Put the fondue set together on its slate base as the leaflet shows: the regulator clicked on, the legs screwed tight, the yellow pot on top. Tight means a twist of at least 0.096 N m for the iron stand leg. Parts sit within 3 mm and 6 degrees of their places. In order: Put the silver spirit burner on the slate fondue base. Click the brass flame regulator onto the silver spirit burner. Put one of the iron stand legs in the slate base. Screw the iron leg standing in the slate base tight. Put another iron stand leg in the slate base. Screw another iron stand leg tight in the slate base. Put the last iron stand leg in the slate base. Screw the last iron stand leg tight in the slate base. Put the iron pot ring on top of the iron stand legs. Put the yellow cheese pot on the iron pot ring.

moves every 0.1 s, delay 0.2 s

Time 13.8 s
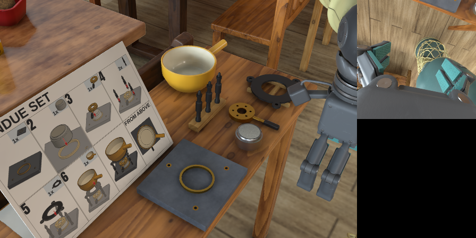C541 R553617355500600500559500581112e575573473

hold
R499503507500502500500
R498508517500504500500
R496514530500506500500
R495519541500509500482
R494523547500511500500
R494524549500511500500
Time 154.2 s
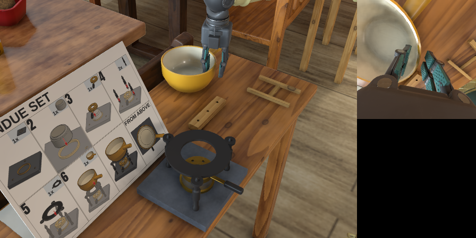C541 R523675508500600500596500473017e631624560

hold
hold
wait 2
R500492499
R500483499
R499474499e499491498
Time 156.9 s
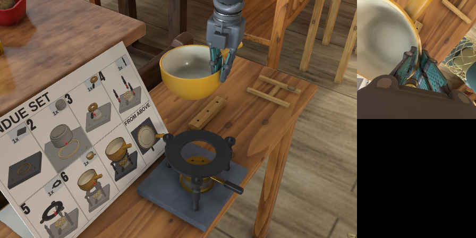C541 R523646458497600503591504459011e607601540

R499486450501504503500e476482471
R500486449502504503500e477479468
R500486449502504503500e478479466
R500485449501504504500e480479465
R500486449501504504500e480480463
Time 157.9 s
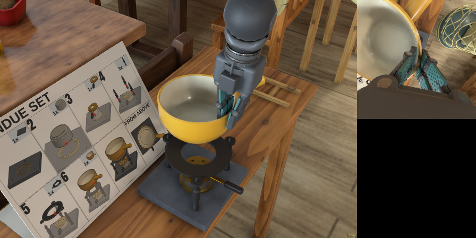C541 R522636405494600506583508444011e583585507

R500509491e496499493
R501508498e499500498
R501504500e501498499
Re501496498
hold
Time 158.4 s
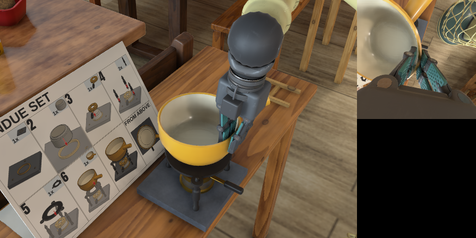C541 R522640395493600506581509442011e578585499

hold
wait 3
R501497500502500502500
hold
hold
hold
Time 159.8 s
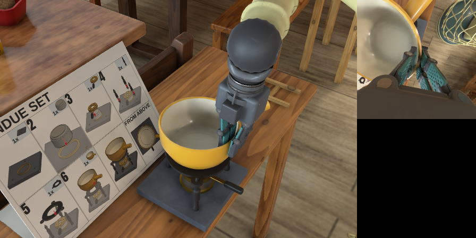C541 R522644395494600505581508442011e578587500

R501497500
hold
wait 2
R501500500500500500525
hold
hold
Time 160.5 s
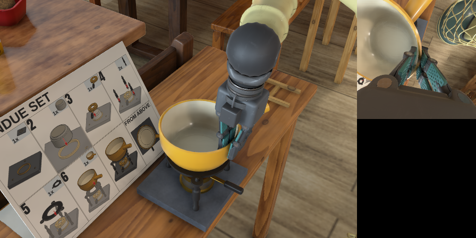C541 R522645395494600506581508442011e578588500

hold
R500500499500500500500
hold
R500500500
hold
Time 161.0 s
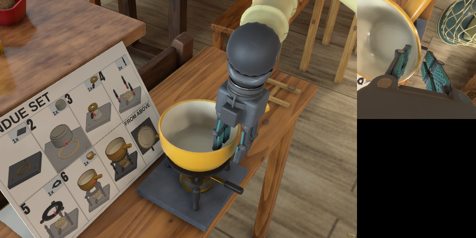C541 R522645395494600505581508442036e578587500

hold
R500487500
R501472500
R504459500
R508454500499500499540
R517458504499500498540
R527467508498500498540
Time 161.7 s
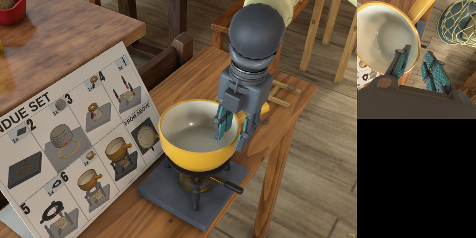C541 R523634395494600505581508442036e580582499

R535478511497500498540
R538487512498500497535
R531493510498500497500
R521497506499500497500
R510500503
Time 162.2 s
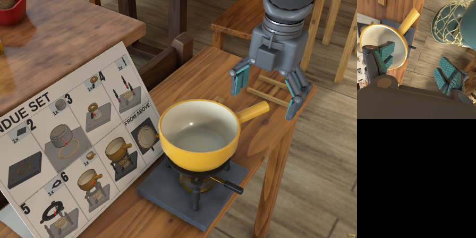C541 R540617400498600501581503442112e592575508

R503500500
hold
R500500500
hold
hold
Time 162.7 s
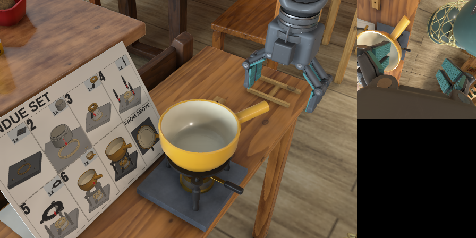C541 R544617401500600500581500442112e593575509

hold
hold
hold
hold
hold
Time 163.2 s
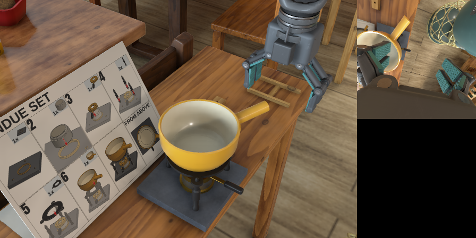C541 R544617401500600500581500442112e593575509

hold
hold
hold
hold
hold
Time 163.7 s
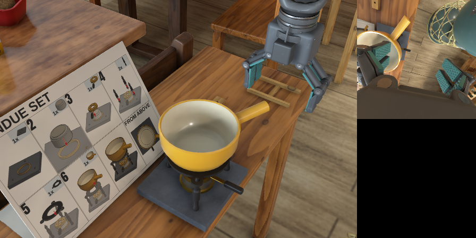C541 R544617401500600500581500442112e593575509

done
